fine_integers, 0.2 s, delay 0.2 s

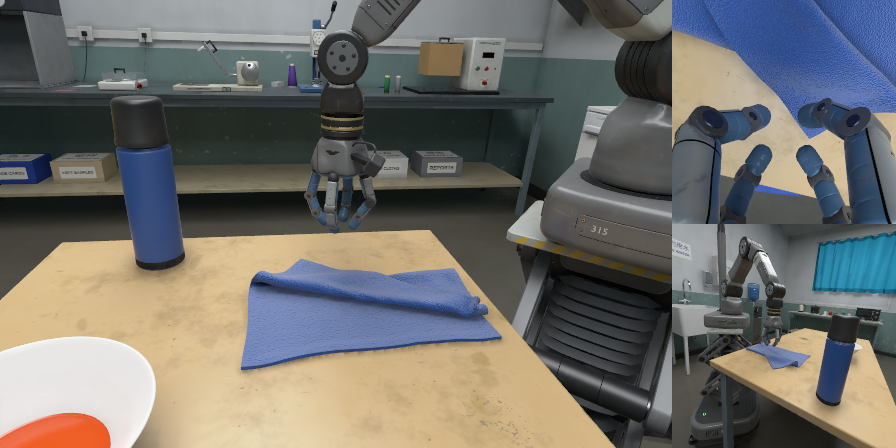R 238 -351 98, 0 0 -100, 35 -94 0, 30, tips 0 -22 124, 22 0 124, 0 22 123, -22 0 123. Camera 713 -5 337, -74 -55 -39, -60 80 2
23777,-35080,9751,30894,5527,-56,3048,0,-2167,12373,2203,0,12354,0,2221,12306,-2177,0,12340

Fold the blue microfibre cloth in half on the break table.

24717,-41352,9467,31171,2898,-69,3046,0,-2161,12374,2180,0,12365,0,2261,12360,-2245,0,12275
